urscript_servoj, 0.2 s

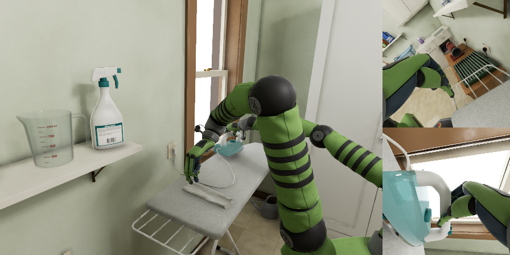R joints -27 71 -4 36 -60 20 -6, 958 82 1036, 71 -34 -62, 55 81 19, 26, tips 17 20 148, 22 60 145, 6 60 144. L joints 7 -5 0 120 -54 97 137, 338 489 1073, -10 9 -99, 63 -76 -14, 7, tips 17 -25 147, 15 -62 144, 6 -34 84. Torso joints 406. Camera -413 670 1487, 94 -21 -27, -21 -98 1
servoj([-0.4660, 1.2383, -0.0707, 0.6366, -1.0391, 0.3428, -0.1124]) # right
rq_move(200) # right
set_thumb([0.017, 0.020, 0.148]) # right
set_index([0.022, 0.060, 0.145]) # right
set_middle([0.006, 0.060, 0.144]) # right
servoj([0.1273, -0.0917, -0.0033, 2.0979, -0.9345, 1.6915, 2.3902]) # left
rq_move(239) # left
set_thumb([0.017, -0.025, 0.147]) # left
set_index([0.015, -0.062, 0.144]) # left
set_middle([0.006, -0.034, 0.084]) # left
set_torso([0.406])

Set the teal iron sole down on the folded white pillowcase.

servoj([-0.4687, 1.2281, -0.0641, 0.6390, -1.0351, 0.3517, -0.1209]) # right
rq_move(232) # right
set_thumb([0.015, 0.045, 0.146]) # right
set_index([0.019, 0.037, 0.133]) # right
set_middle([0.006, 0.046, 0.138]) # right
servoj([0.1276, -0.0916, -0.0036, 2.0995, -0.9346, 1.6901, 2.3912]) # left
rq_move(233) # left
set_thumb([0.015, -0.019, 0.145]) # left
set_index([0.015, -0.061, 0.143]) # left
